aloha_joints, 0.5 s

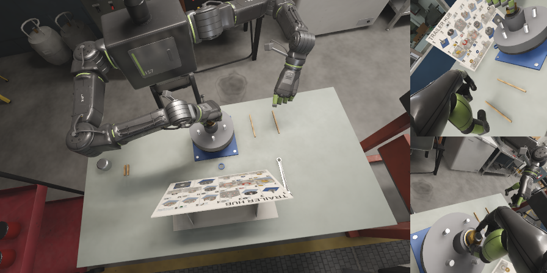R joints 88 12 -85 102 105 -60 -28, 326 119 1042, 1 1 -100, -39 92 1, 16, tips 15 26 124, 15 69 126, 6 44 74, -10 40 66, -22 39 59. L joints 121 111 -115 121 101 -67 -31, 321 406 1015, 0 1 -100, -76 65 0, 27, tips 16 -18 107, 16 -76 108, 7 -43 74, -10 -40 66, -21 -39 60. Torso joints 466. Base. Camera 714 66 1761, -41 2 -91, 29 95 -11
[2.116, 1.939, -2.005, 2.116, 1.757, -1.167, -0.535, 0.28, 0.016, -0.018, 0.107, 0.016, -0.076, 0.108, 0.007, -0.043, 0.074, -0.010, -0.040, 0.066, -0.021, -0.039, 0.060, 1.531, 0.217, -1.485, 1.776, 1.827, -1.054, -0.487, 0.16, 0.015, 0.026, 0.124, 0.015, 0.069, 0.126, 0.006, 0.044, 0.074, -0.010, 0.040, 0.066, -0.022, 0.039, 0.059, 0.466, 0.000, 0.000, 0.000]

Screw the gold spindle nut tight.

[2.114, 1.941, -2.019, 2.113, 1.752, -1.155, -0.543, 0.29, 0.016, -0.017, 0.107, 0.016, -0.077, 0.108, 0.007, -0.044, 0.073, -0.010, -0.040, 0.066, -0.021, -0.040, 0.060, 1.621, 0.248, -1.584, 2.070, 1.177, -1.031, 0.771, 0.00, 0.018, 0.050, 0.116, 0.019, 0.042, 0.115, 0.006, 0.044, 0.068, -0.010, 0.040, 0.060, -0.020, 0.040, 0.055, 0.471, 0.000, 0.000, 0.000]
